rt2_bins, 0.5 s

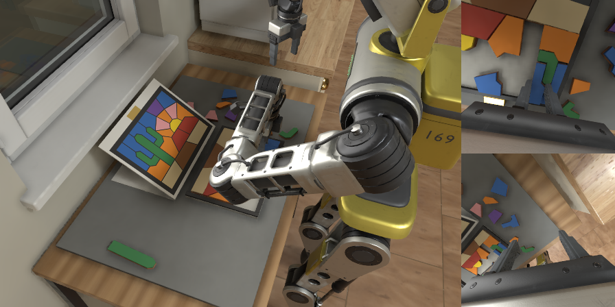R 300 -329 201, 0 0 -100, -50 -87 0, 81. L 286 -92 46, 0 0 -100, 0 -100 0, 26. Base. Camera 132 637 839, 22 -63 -75, -94 -33 0

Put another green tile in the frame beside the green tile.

0 128 128 128 128 128 128 67 128 128 127 127 128 128 160 128 128 128
